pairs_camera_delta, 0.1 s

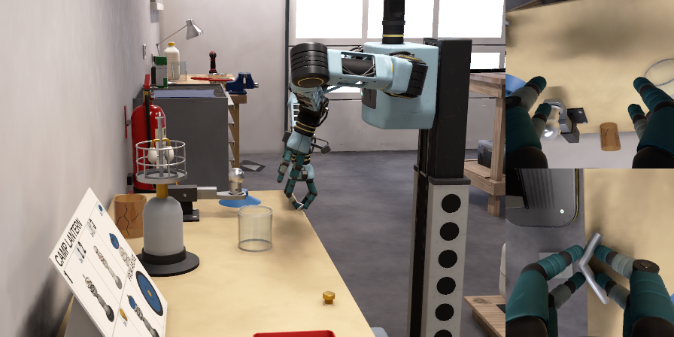R 153 113 2228, 0 98 22, -100 2 -9, 11, tips 19 -15 131, 19 13 130, -19 14 130, -19 -13 131. L 99 21 2015, -34 91 22, -6 22 -97, 99, tips 19 58 131, 19 -57 131, -19 -57 132, -19 57 131. Base. Camera 614, 0 -98 -22

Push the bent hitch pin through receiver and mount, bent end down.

R: position x=+2 y=+1 z=+1 rotation rx=+0.0 ry=+0.0 rz=+0.0 grip=-11 thumb thumb_x=+0 thumb_y=+3 thumb_z=-1 index index_x=+0 index_y=-5 index_z=-1 middle middle_x=+0 middle_y=-5 middle_z=-2 ring ring_x=+0 ring_y=+5 ring_z=-2 | L: position x=+0 y=+0 z=+0 grip=-1 thumb thumb_x=+0 thumb_y=-1 thumb_z=+0 index index_x=+0 index_y=+1 index_z=+0 middle middle_x=+0 middle_y=+0 middle_z=+0 ring ring_x=+0 ring_y=+0 ring_z=+0 | base forward=+0 left=+0 turn_left=+0.0
